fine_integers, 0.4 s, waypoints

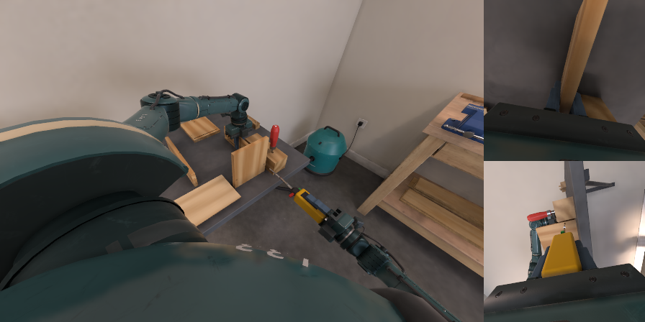R 450 94 48, 18 98 0, 0 0 -100, 42. L 521 476 29, 0 1 -100, 98 -18 0, 15. Base. Head 43 46. Camera 86 53 545, 51 48 -72, 68 -73 0
45014,9447,4785,-15630,1422,-1481,4181,52078,47605,2855,-24087,-20035,-85,1471,0,0,0,7503,8005

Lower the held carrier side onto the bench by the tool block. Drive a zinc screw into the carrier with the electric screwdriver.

45350,10375,4654,-15682,1334,-1447,3200,52022,47533,1557,-24113,-20006,45,11,14,-1,1,7500,8004
